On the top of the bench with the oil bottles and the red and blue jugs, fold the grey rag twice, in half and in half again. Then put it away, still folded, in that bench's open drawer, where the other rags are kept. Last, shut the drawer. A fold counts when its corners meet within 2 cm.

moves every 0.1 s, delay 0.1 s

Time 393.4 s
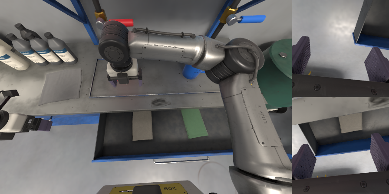C566 R483591309500600500600500504094e563557304 L393602265500600500600500505094e351578199 E497566

hold
B500503501
B500511502
B500521504
B500533506
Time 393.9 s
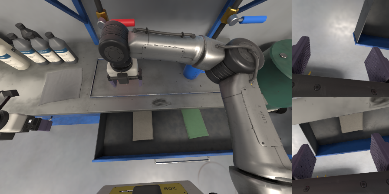C566 R483591309500600500600500504094e563557304 L394603265500600500600500505094e350578199 E497566

B500543508
B501552509
B501558510
B501564511
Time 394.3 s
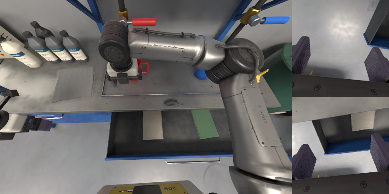C566 R483591309500600500600500504094e567557304 L394603265500600500600500505094e354578200 E497566

B502568512
B503571513
B504570513
B504568513
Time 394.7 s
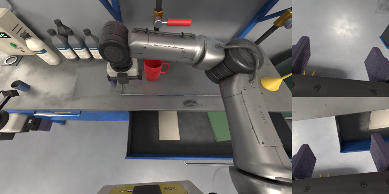C566 R483591309500600500600500504094e563557304 L393602265500600500600500505094e351578199 E497566

B504564512
B504559511
B505552510
B504544508
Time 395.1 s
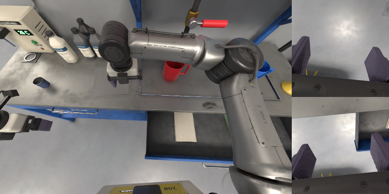C566 R482591309500600500600500504094e564557304 L393602265500600500600500505094e351578199 E497566

B503535506
B503524504
B502512503
hold
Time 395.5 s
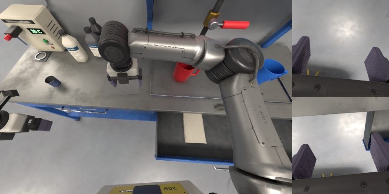C566 R482591309500600500600500504094e564557304 L393602265500600500600500505094e351578199 E497566

hold
hold
hold
hold
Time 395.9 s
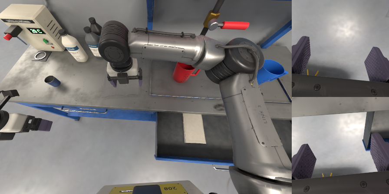C566 R483591309500600500600500504094e563557304 L393602265500600500600500505094e351578199 E497566

hold
hold
hold
E502499
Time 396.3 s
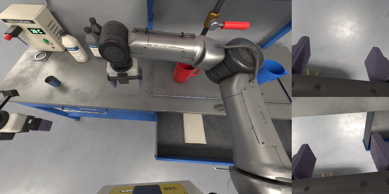C566 R483591309500600500600500504094e563557304 L393602265500600500600500505094e351578199 E497566

E519495
E546486
E573479
E583475
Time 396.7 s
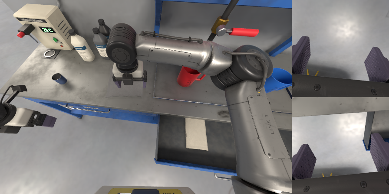C564 R490591310500600500600500494094e569558297 L397603275500600500600500495094e348579214 E503564

E571479
hold
hold
hold
